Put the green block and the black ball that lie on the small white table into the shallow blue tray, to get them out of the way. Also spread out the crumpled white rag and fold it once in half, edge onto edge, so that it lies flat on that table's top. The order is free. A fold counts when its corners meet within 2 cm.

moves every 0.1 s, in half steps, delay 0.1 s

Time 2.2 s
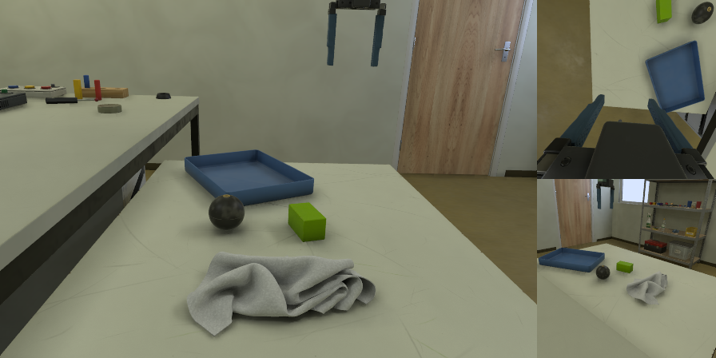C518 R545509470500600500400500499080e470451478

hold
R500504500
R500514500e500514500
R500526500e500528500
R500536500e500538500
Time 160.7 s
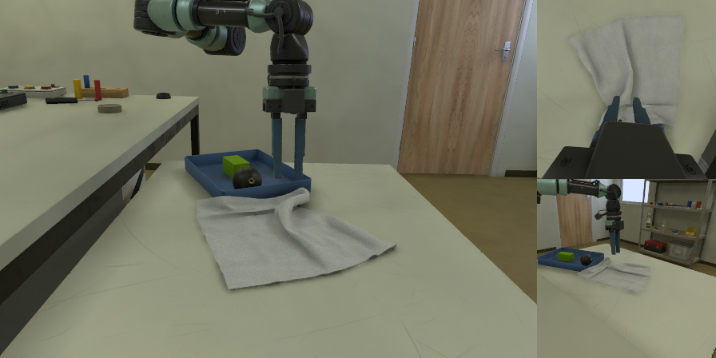C518 R511553413502599490402500481024e447487462

hold
hold
R485508478492498499500e490500503
R470516452486494498500e477504509
R455524431481492494500e471512510
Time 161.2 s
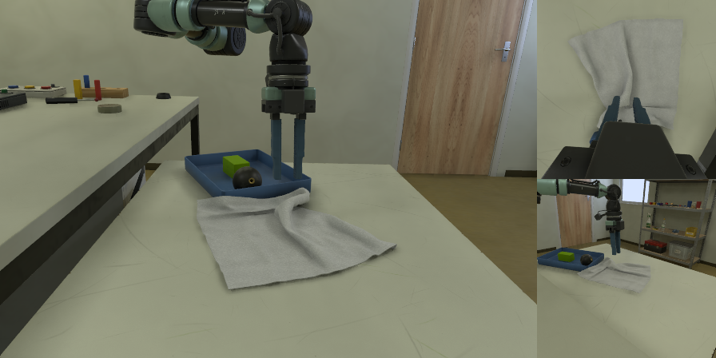C518 R509554409503599486402500480024e445487463

R447528418477492493500
R442530413475492493500
R447534418475492495500
R460546441481494496500
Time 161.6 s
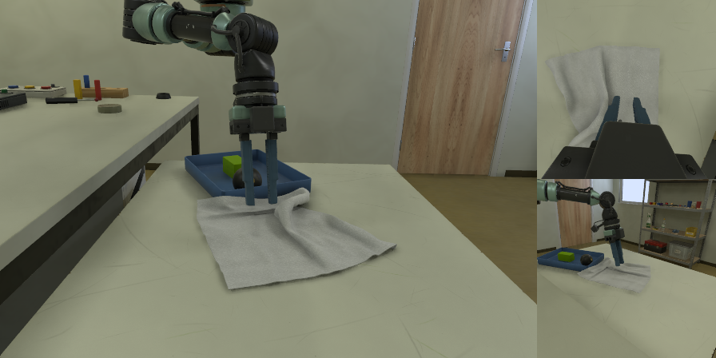C518 R497560392509595470404500473024e439494465

R475554465490496497500
R488548483e498522502
R495534495
R499520496498500500500
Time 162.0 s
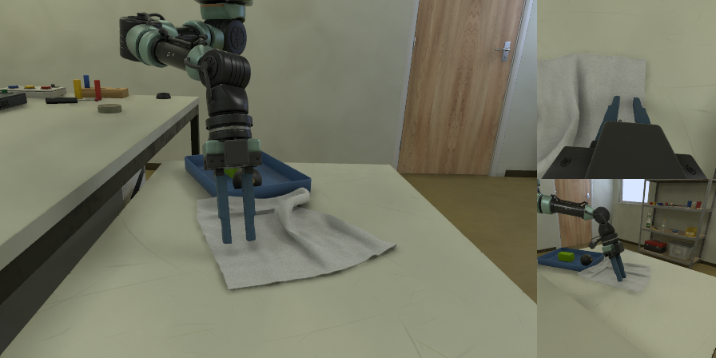C518 R492571385511593464404500471024e438499465

R501516492
R501508474494496499500
R498502456489492495500
R497502446489490495500
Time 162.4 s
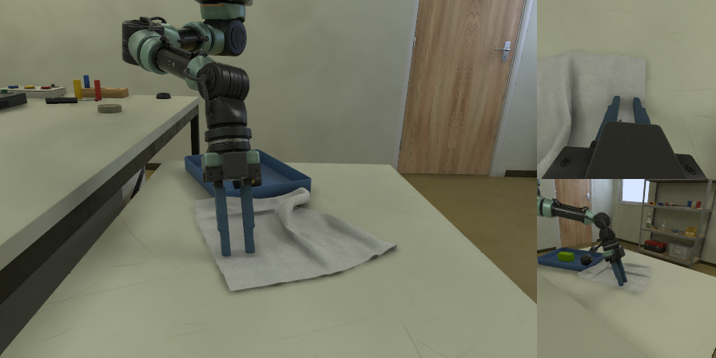C518 R492573382512592462405500470024e439501465

R497502446489490495500
R499502446487492496500
R499502446487492496500
R499502444487490494500e529516492
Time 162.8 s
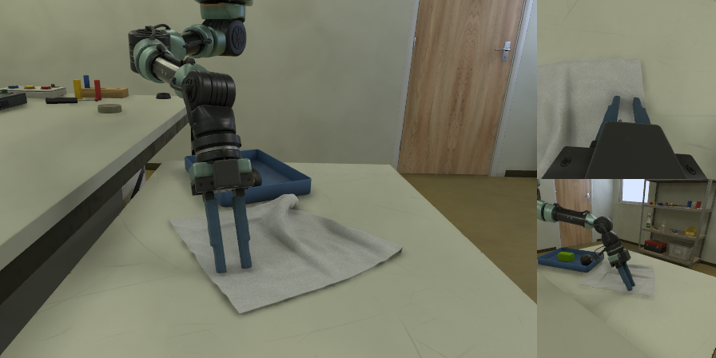C518 R492573370518588455407500463024e443505463

R499502446487490494500e533514490
R498502450487492496500
R498502456490494497500
R499502474
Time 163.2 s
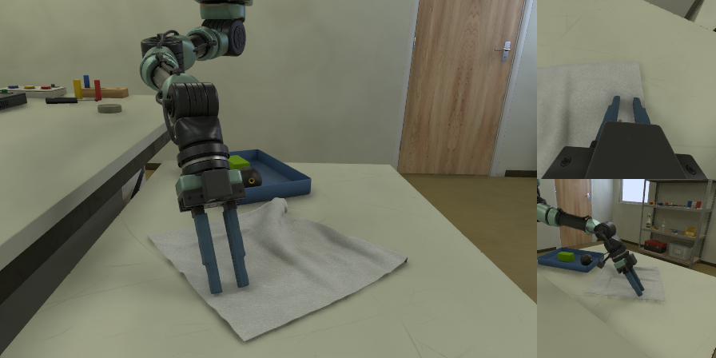C518 R491572357526582448410500456024e453509461

hold
hold
hold
hold
R501476504
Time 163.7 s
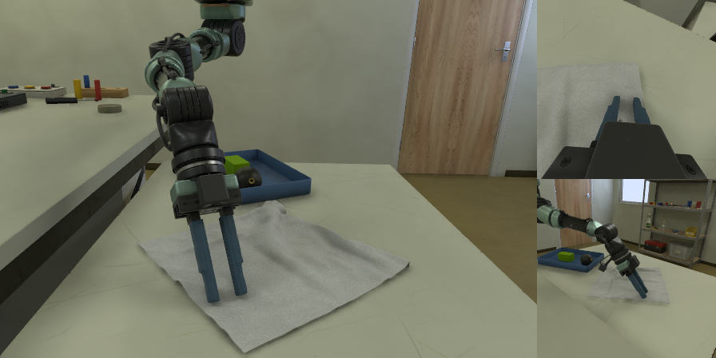C518 R491572355526581447411500455024e454510461

R502450512
R508432531504498501500
R517434556511498505500e455446510
R526458579515498508500
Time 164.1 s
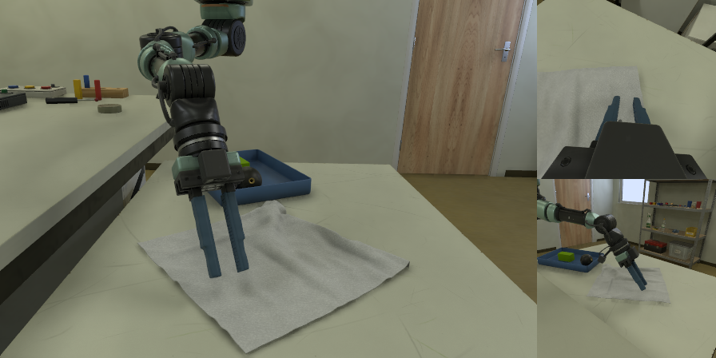C518 R492563359526582448411500455024e448505462

R533486597519498510500
R535498602524498511500
R536502604524498511500e492466503
R538500604524498511500
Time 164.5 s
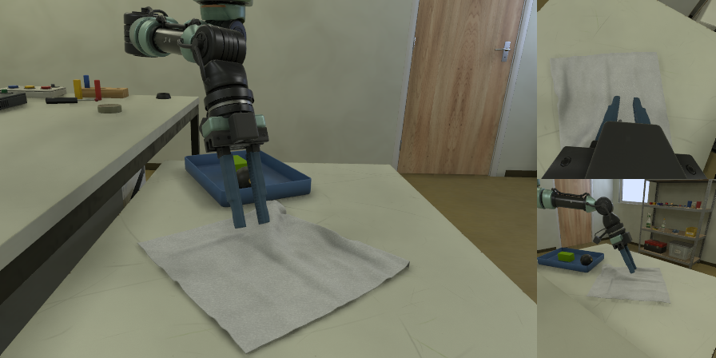C518 R500558381519590462411499453024e440494464

R538500604524500511500
R538500604524498511500
R538498604524498511500e517478494
R540498604524498511500e521476493
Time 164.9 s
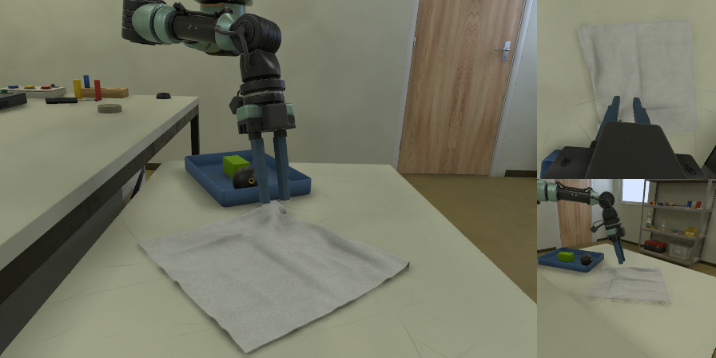C518 R506558401513596475412499453024e440490464

R537498600522498511500e527482490
R529498581519498510500
R522498558515500506500
R510500529
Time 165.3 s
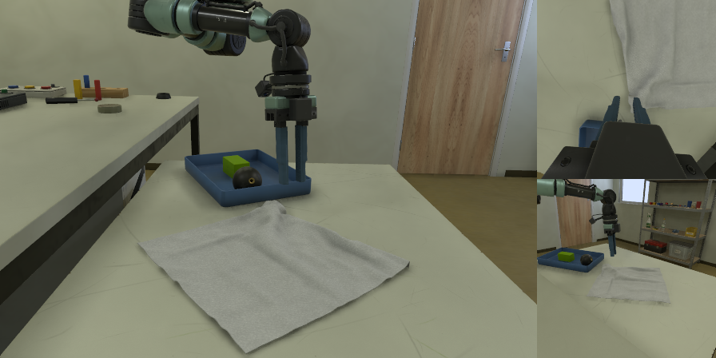C518 R514557421505599490412500452024e445486463

R503500510
hold
hold
R498510484502492504504
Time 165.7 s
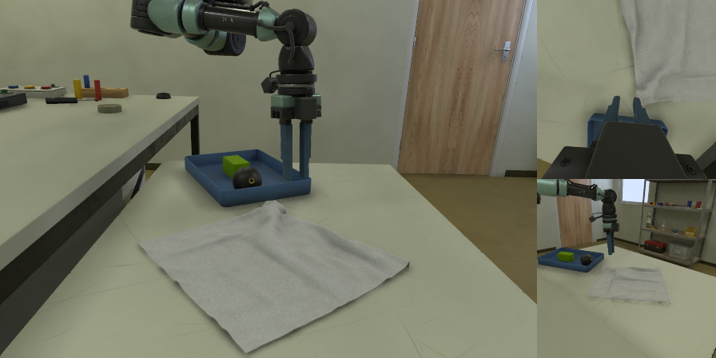C518 R515557425504600493412500452024e445486462

R496520468503482506500
R492528457505476505500
R492534451505474507500
R493542461505478507500e535524489
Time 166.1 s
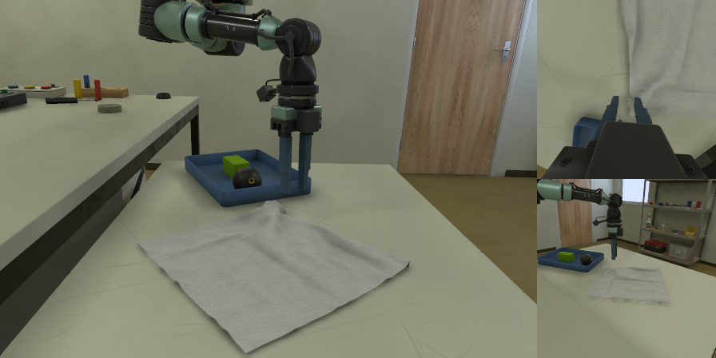C518 R514563416500600497421498438028e452491460

R495548474502486504500e523522493
R498542486500494502500e510518499
R499532496
R500522500
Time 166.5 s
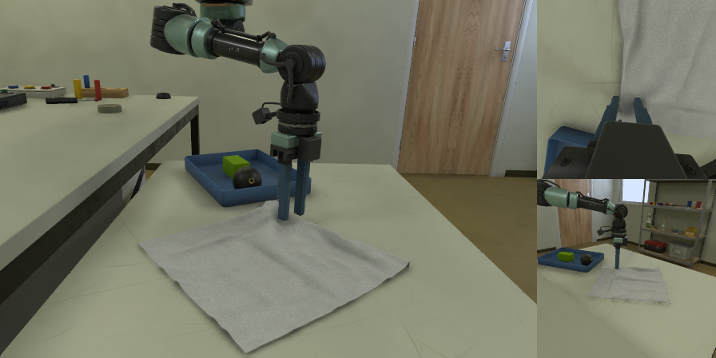C518 R513572413498600499426498433028e456495459

R500516500
R500510500
hold
hold
R500504500500500500495
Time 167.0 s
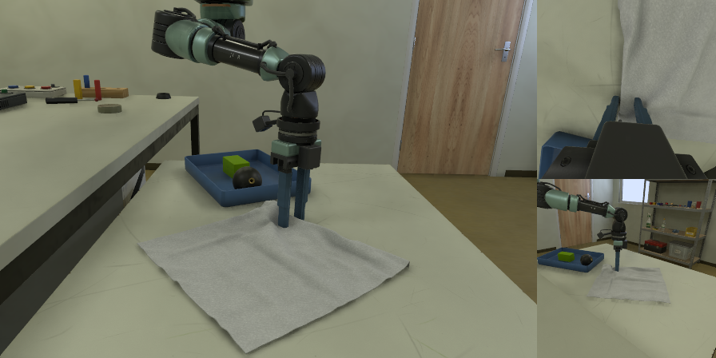C518 R513574413497600499426497433028e456497459

hold
hold
hold
R500504502500500498490
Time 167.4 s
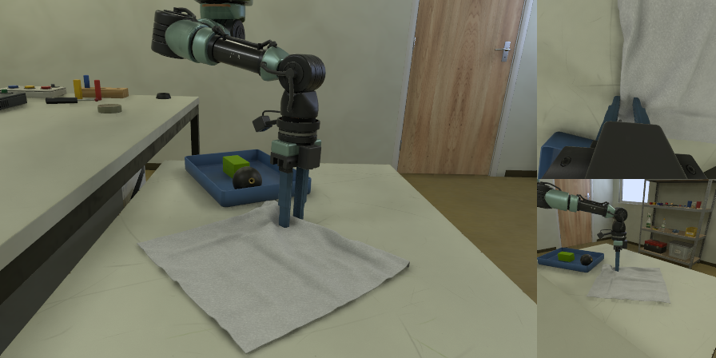C518 R513574413497600498426497433023e456496459

hold
R500504502502500500497
hold
hold
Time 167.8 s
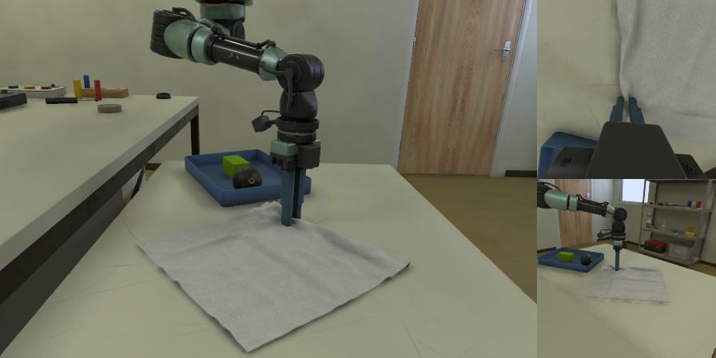C518 R513574413498600498426497433011e456496459

hold
R500504502500500500495
R500504502500500500495
hold
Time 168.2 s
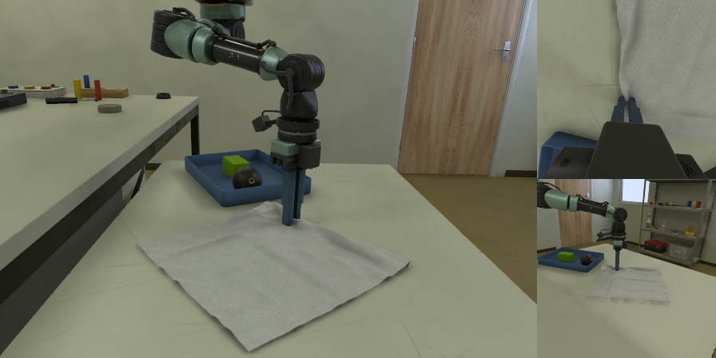C518 R513574413498600498426497433007e455496459

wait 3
R511498509504504498500
R523494519505510495500
R534492526503514496500
R540494531502516498500
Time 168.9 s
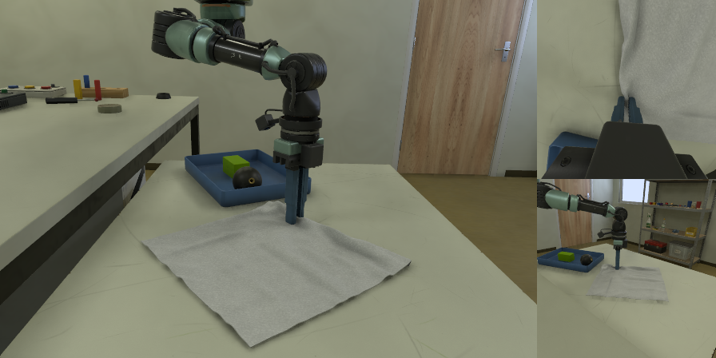C518 R516573415500600500422500437007e456497459

R545498533502516500500e522494495
R542498531500516500500e524494495
R540498529500514500500e518498498
R533498524500512500500e518500498
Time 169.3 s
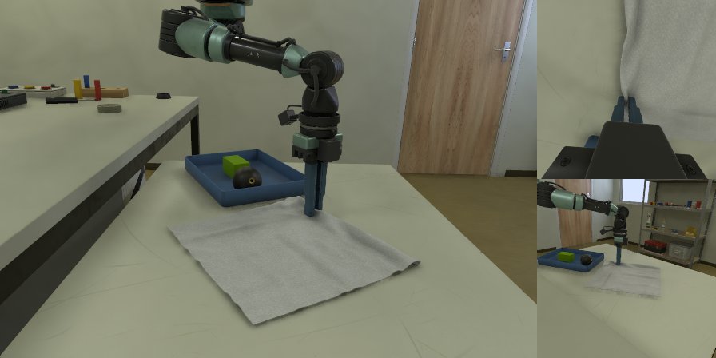C518 R526572422500600500415500447007e461496458

R520500514e512498498
R504500503
hold
R500500500
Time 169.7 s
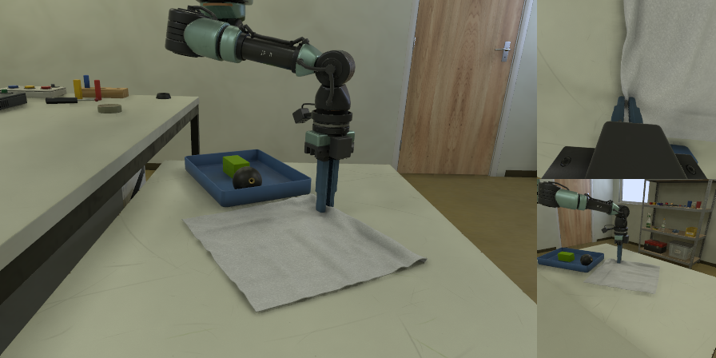C518 R529572425500600500413500450007e463496458

R498496498502500498500
R487482494503502496500
R472468487503504492500
R461458483505506489500
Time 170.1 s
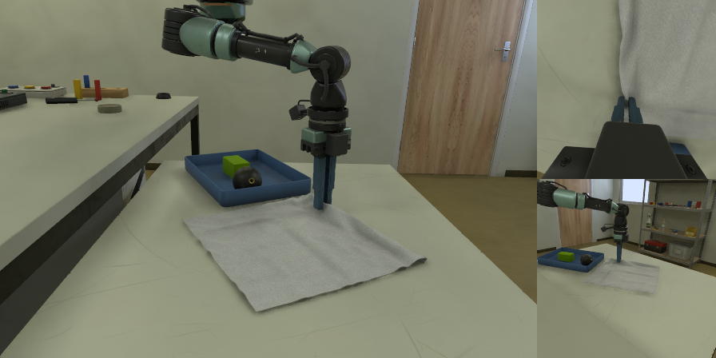C518 R526568423504600502413504451007e458495458

R457456479506506487500
R454462476510504481500
R448470474513500476500
R446478475515500476500e452512516
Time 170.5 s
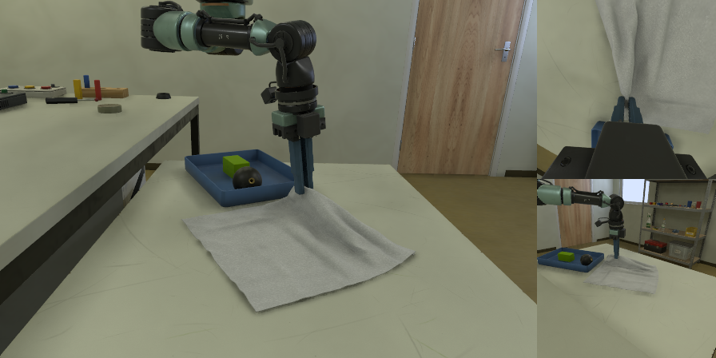C518 R516560418518598509413520455007e447495461

R446484475515500474500e463514513
R446494475515500472500
R446506475514500470500
R453516476515500472500
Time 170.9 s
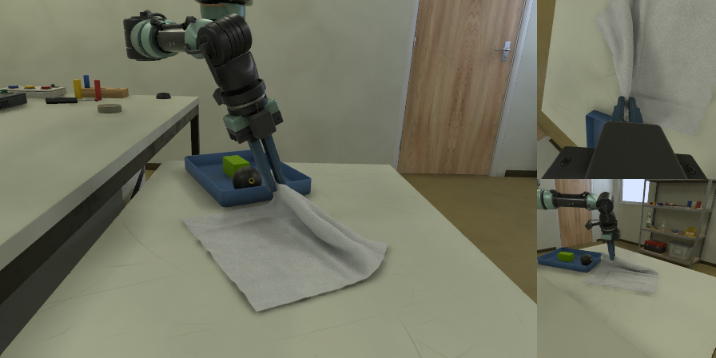C518 R504558413538590519420543458007e440501464

R457526479513500476500
R468528484512500480500
R476526489508500485500
R487518494
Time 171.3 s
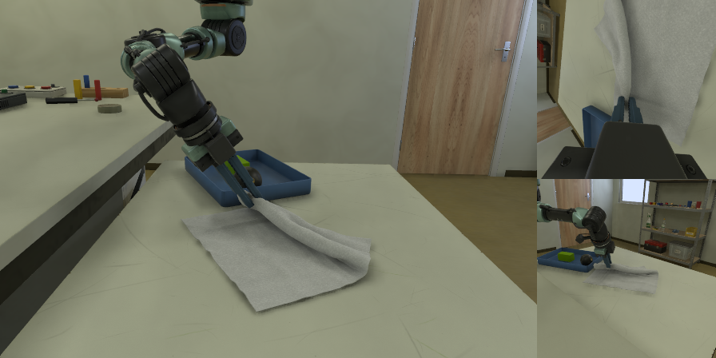C518 R496564409552581527428559463007e442508464

hold
hold
hold
hold
hold
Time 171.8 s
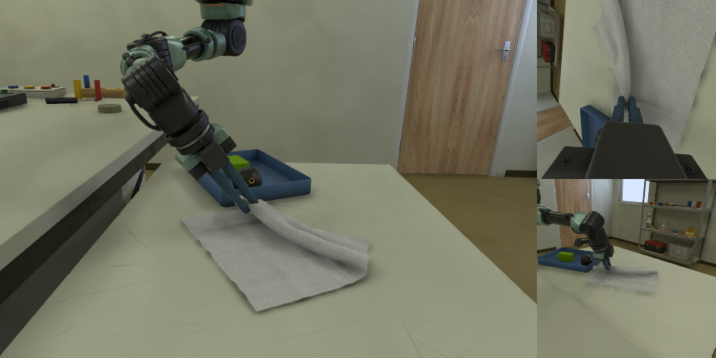C518 R496565409552581527428559463007e442509464

R489506495
R476512489
R472514487
R474516489
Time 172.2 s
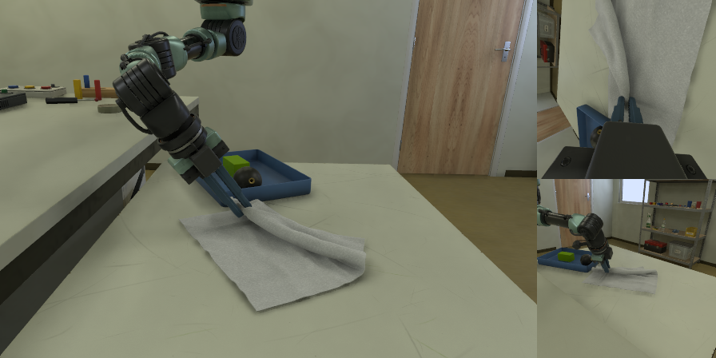C518 R492566407552581527428559463007e443509464

R478518489
R483516490
R491510495
hold
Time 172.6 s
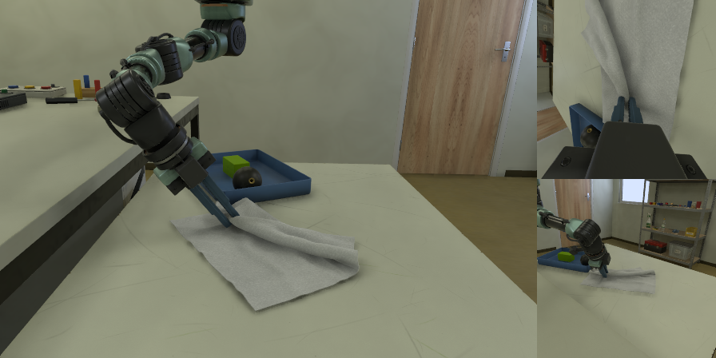C518 R488570405552581527428559463007e447510462

R500500500
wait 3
R500496500500500500513
R500494500
hold
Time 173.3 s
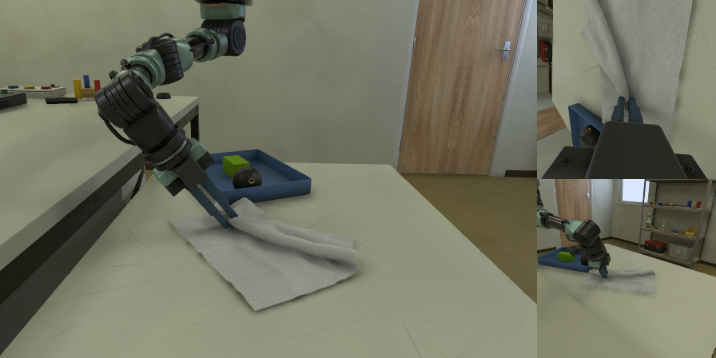C518 R488569405552581527428559463015e447509462

hold
hold
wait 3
R489484495
R481468490500500502514
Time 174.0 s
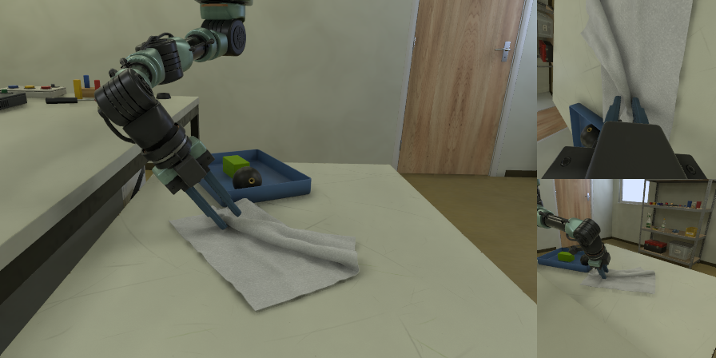C518 R488569405552581527428559463020e447509462

R481468496497500508500
R487478508492500515500e448476517
R492488517489500522500
R499494524487500526500
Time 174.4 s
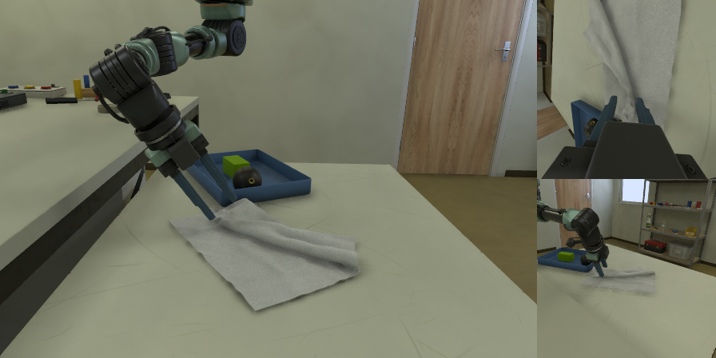C518 R484563405545586524424551461034e439503465

R502496528485500528500
R502498530485500528500
R502496530485500528500
R502496528486500530500
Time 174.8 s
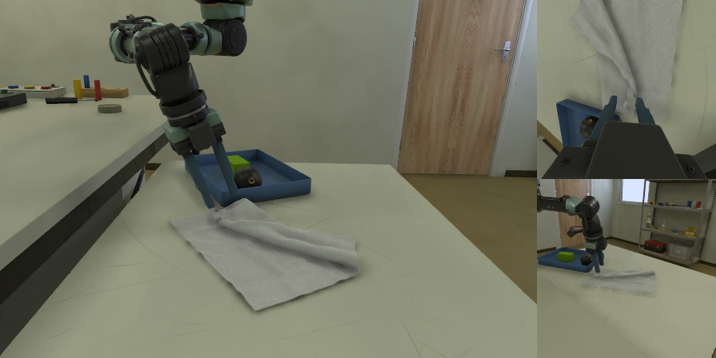C518 R484562411525596513415529456034e431498469

R502496528485500528500
R502496528487498526500
R501496520488498520500e502470500
R500498514492500515500e504472499
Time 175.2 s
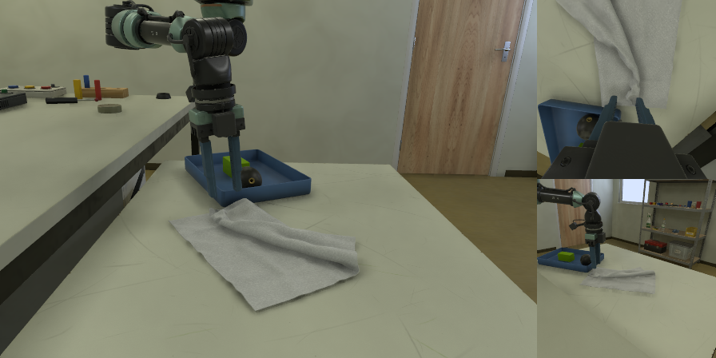C518 R484561417505600502411505454034e429491470

Re502490500
hold
hold
hold
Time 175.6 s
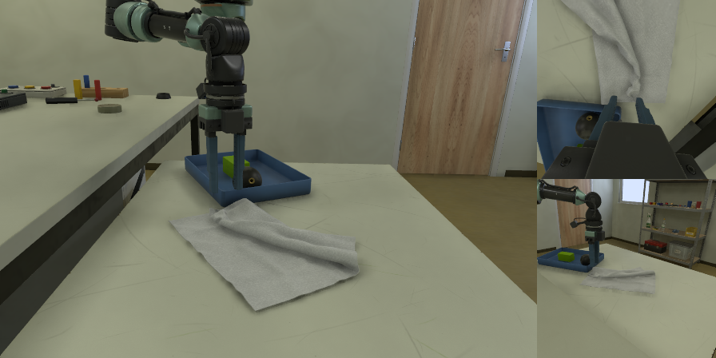C518 R484561419500600500411500454034e430490470

R492516497501500504512
R483532492499500506500
R485538492
R489536495498500502500
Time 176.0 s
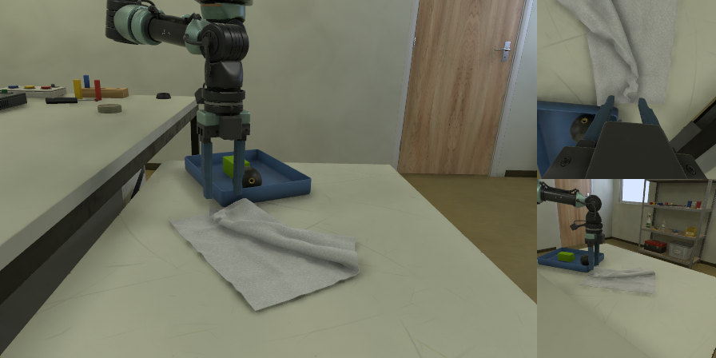C518 R482564418498600500411498454046e430491470

R494532497
R498530500
R500518500
Re504496498
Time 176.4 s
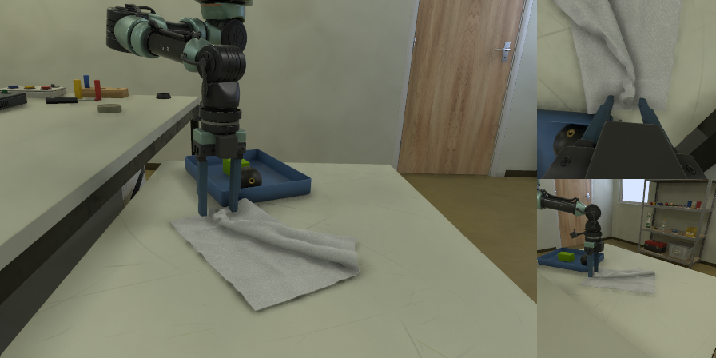C518 R481572417497600499411496454046e430496470

hold
hold
hold
hold
R494502497
